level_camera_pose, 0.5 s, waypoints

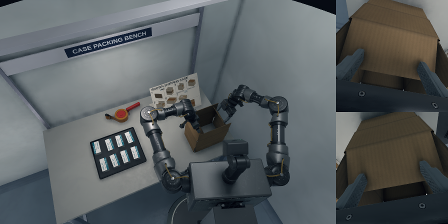R 412 1388 898, -31 94 -12, 38 0 -93, 96. L 216 1390 812, 31 94 13, -38 0 93, 96. Base. Camera 1649, 1 83 55, 100 -2 0
R603847474469594488538500407096 L554847453531594513462500593096 B500500500

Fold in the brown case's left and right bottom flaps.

R595857471468594486540500408096 L562857457532594514460500591096
